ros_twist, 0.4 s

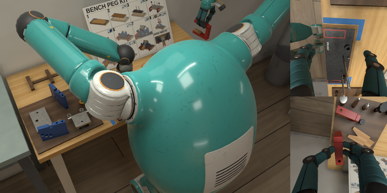R 402 -440 179, 1 -1 -100, -21 98 -1, 16, tips 0 -17 145, 12 16 146, -12 16 147. L 267 73 70, 2 1 -100, 100 -2 2, 126, tips 0 75 145, 12 -74 147, -12 -74 147. Base. Camera -390 417 934, 54 -37 -75, -53 -85 3

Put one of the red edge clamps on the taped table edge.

right_twist: {linear: {x: 0.000, y: 0.000, z: 0.000}, angular: {x: 0.00, y: 0.00, z: 0.00}}
right_gripper: {position: 0.001}
right_thumb: {thumb_x: 0.000, thumb_y: 0.000, thumb_z: 0.000}
right_index: {index_x: 0.000, index_y: 0.000, index_z: 0.000}
right_middle: {middle_x: 0.000, middle_y: 0.000, middle_z: 0.000}
left_twist: {linear: {x: 0.000, y: 0.000, z: 0.000}, angular: {x: 0.00, y: 0.00, z: 0.00}}
left_gripper: {position: 0.126}
left_thumb: {thumb_x: 0.000, thumb_y: 0.000, thumb_z: 0.000}
left_index: {index_x: 0.000, index_y: 0.000, index_z: 0.000}
left_middle: {middle_x: 0.000, middle_y: 0.000, middle_z: 0.000}
cmd_vel: {linear: {x: -0.138, y: -0.006}, angular: {z: 0.000}}
